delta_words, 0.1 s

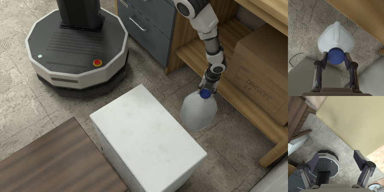R -668 559 435, 0 100 0, -99 0 12, 96. L 331 1028 708, 0 100 -1, 92 -1 -39, 48. Camera 1290, 3 83 55, 100 -3 0

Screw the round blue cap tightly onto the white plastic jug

R right 1 near 1 tipaway 0 L down 8 away 2 tipaway 1 cw 28 close 10
